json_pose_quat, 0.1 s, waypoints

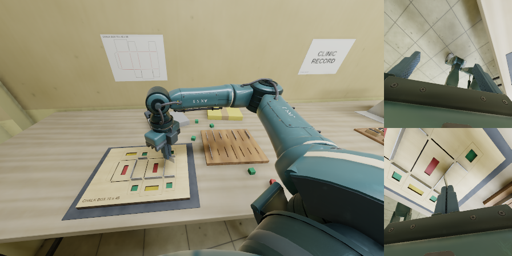R 421 -159 84, 0 0 -100, 39 -92 0, 1. L 360 369 127, 0 0 -100, 30 -95 0, 110. Base. Head -34 35. Camera 102 -50 426, 68 -46 -57, -56 -83 0
{"right": {"position": [0.421, -0.159, 0.084], "rotation": [0.002, 0.980, 0.198, -0.001], "gripper": 0.001}, "left": {"position": [0.360, 0.369, 0.127], "rotation": [0.001, -0.989, -0.150, -0.002], "gripper": 0.110}, "base": [0.000, 0.000, 0.000], "head": [-0.598, 0.603]}

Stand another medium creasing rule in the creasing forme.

{"right": {"position": [0.454, -0.028, 0.073], "rotation": [0.000, 0.897, 0.442, 0.001], "gripper": 0.000}, "head": [-0.593, 0.603]}
